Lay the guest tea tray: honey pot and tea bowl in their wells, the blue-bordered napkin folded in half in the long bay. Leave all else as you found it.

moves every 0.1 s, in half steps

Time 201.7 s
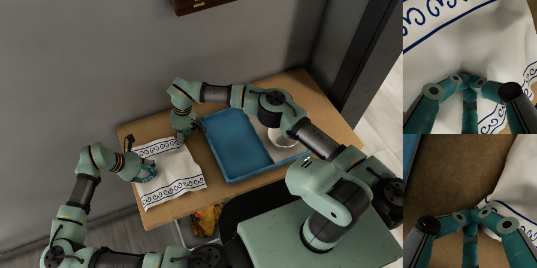C557 R471748405490599496407490465000t500495645i505503647m495504647e545685385 L446748369553582520577443529000t500506647i505497647m495497646e410702287

hold
hold
R505498496
hold
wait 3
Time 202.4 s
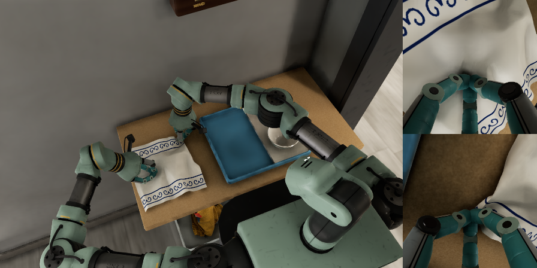C557 R471748404490599496407490465000t500495645i505504647m495504647e545685386 L446748369553582520577443529000t500506647i505497647m495497646e410702287

hold
hold
hold
R504500499 L504500499
R504502499 L504502499
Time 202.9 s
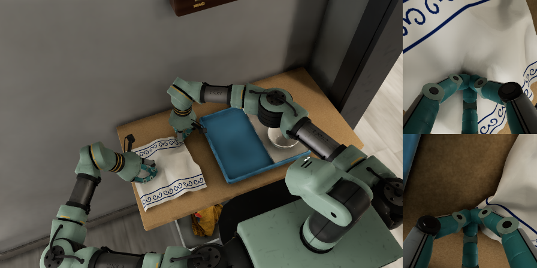C557 R471748404490599496407489465000t500495645i505504647m495504647e545685386 L446748369553582520577443529000t500506647i505497647m495497646e410702287

R503504497 L504504499
R503504497 L502504499
R503504497 L501504497
L501506497
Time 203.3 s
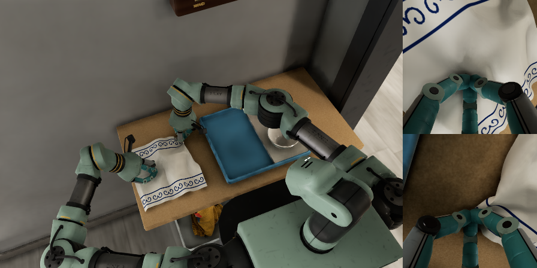C557 R471749404490599496407489465000t500495645i505504647m495504647e545686386 L446749369553582520577443529000t500506647i505498647m495497646e410702286

R501504497 L499504498
R499504496 L497504497
R493504494 L492502495
R490502491 L487502494
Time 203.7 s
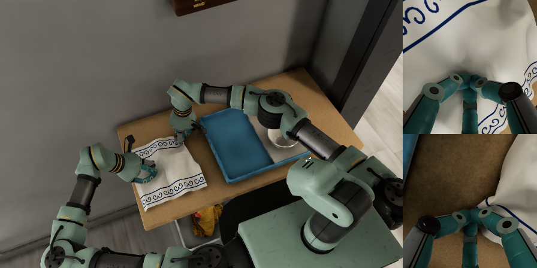C557 R471749404490599497407489465000t500495645i505503647m495503647e544686385 L446749369554582520577443528000t500506647i505498647m495497646e410702286

R486504491 L484504491
R483502489 L482504492
R483502489 L481504490
R483502489 L481502490
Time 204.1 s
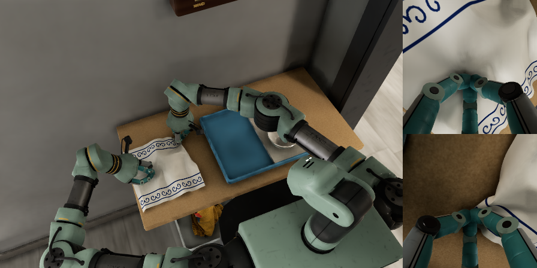C557 R469749404490599497407490465000t500495645i505503647m495503647e541686382 L444749368554582520577443528000t500506647i505498647m495497646e410702285

R485502489 L481504490
R485502489 L482504492
R485502489 L482504492
R485502489 L482502492
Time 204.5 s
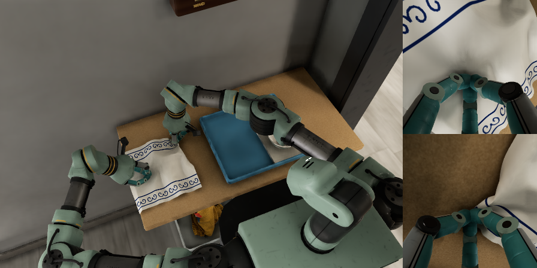C557 R466749403490599497407490465000t500495645i505503647m495503647e538686379 L441749367554582520577442528000t500506647i505498647m495498646e409701284

R483502489 L481502490
R483502489 L481504490
R485504489 L481504490
R489502487 L482502492
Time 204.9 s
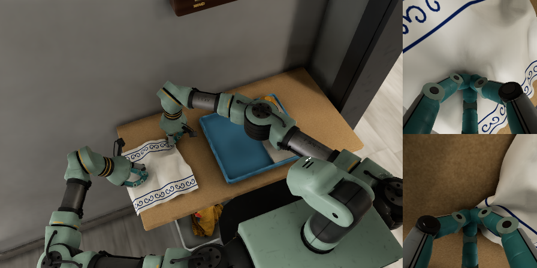C557 R463749402490599497407490465000t500495645i505503647m495503647e533686375 L438749366554582520577443528000t500506647i505498647m495497646e409701283

R491502488 L482502492
L484504491
L488504492
hold
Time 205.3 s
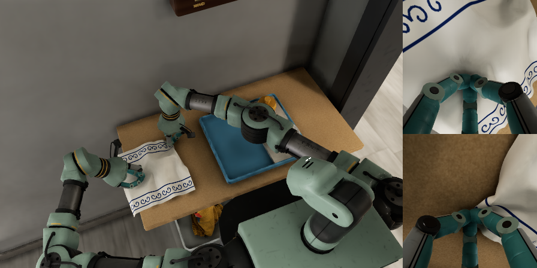C557 R462749401490599497407490465000t500495645i505503647m495503647e532686373 L436749365554582520577443528000t500506647i505498647m495497646e409700282

L497504497498500501500
hold
hold
hold
R506486498 L499496496
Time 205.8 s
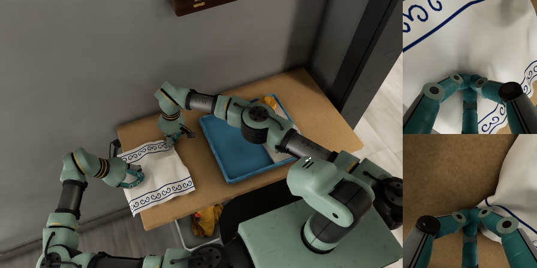C557 R462749401490599497407490465000t500495645i505503647m495503647e532686373 L435749365554582520577442528000t500506647i505499647m495498646e409700282

R509470501 L499486496
R518450502 L496474495
R530440501500498500500t500527479i464479463 L499462496
R546438491501496502500t500521485i471483474m528483474e559472558 L500458496
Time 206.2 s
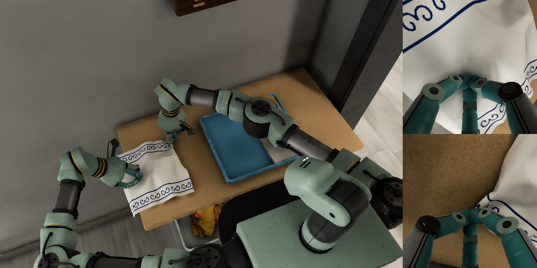C557 R463743401490599497407490465000t500495645i505503647m495503647e535682377 L434746364554582520577443529000t500506647i505497647m495497646e409699282

R558444479500492500500t500507496i489493491m511493491 L499464496t500471479i464520465m533519468e499486503
R567452467501488502500t500494501i504502499m496502499e579484566 L493472494501500497500t500472480i465520467m532518470
R576456458502484499500t500495501i504502500m496502500 L484476493t500471479i464521465m533519468
R582462446502482499500t500491501i508504500m492504500 L477480490503500492500t500478485i472516475m526515477
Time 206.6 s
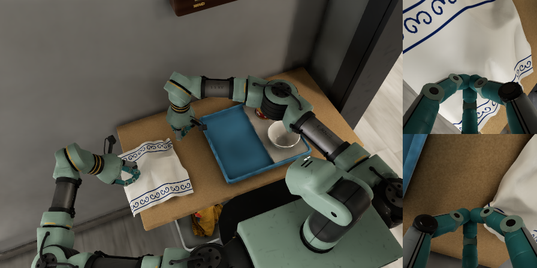C557 R472735398490599497409489460002t500491646i508505646m492505646e549678388 L433741364554582520576442529000t500506647i505497647m495497646e408697281

R590466439502480499500t500495500i504502500m496502500 L472484488505500490500t500492494i488507490m511506492
R591468437502478499500t500491500i508505500m492505500 L464484484505500485500t500506500i505497499m495497500
R593474436501476497500t500497500i503502500m497502500 L461486483507500484500t500504500i503498499m497498500
R590480439501478497500t500492500i508505500m492505500 L459488482506500483500t500509501i508495500m492496501
